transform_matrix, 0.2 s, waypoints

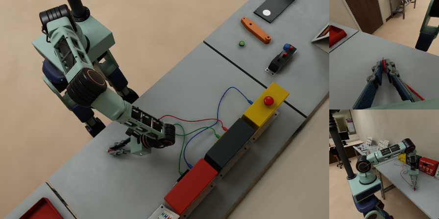R 417 -168 24, -57 -57 -59, -71 70 0, 12. Base. Camera 823 -237 1174, -30 28 -91, 73 69 -3
matrix: -0.414 -0.711 -0.568 0.417 -0.419 0.703 -0.574 -0.168 0.808 0.001 -0.589 0.024; gripper: 0.012
base: 0.000 0.000 0.000

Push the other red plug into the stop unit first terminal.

matrix: -0.408 -0.720 -0.561 0.418 -0.425 0.694 -0.582 -0.163 0.808 0.001 -0.589 0.032; gripper: 0.000
